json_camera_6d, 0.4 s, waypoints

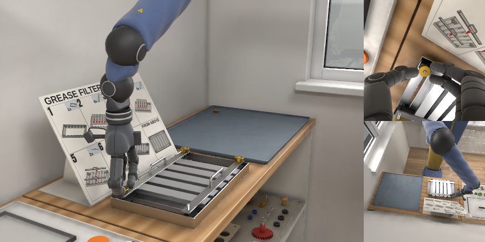R -145 172 1012, 1 96 28, 8 -28 96, 23, tips 0 -23 159, 15 22 160, -15 22 160. Base. Camera 488, -1 -96 -28
{"arm": {"position": [-0.145, 0.172, 1.012], "rotation": [-0.997, -0.011, 0.082, 0.081, -0.285, 0.955], "gripper": 0.023, "thumb": [0.000, -0.023, 0.159], "index": [0.015, 0.022, 0.160], "middle": [-0.015, 0.022, 0.160]}, "base": [0.000, 0.000, 0.000]}

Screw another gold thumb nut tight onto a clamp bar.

{"arm": {"position": [-0.145, 0.172, 1.013], "rotation": [-0.996, -0.013, 0.088, 0.088, -0.284, 0.955], "gripper": 0.013, "thumb": [0.000, -0.018, 0.159], "index": [0.015, 0.017, 0.160], "middle": [-0.015, 0.017, 0.160]}, "base": [0.000, 0.000, 0.000]}
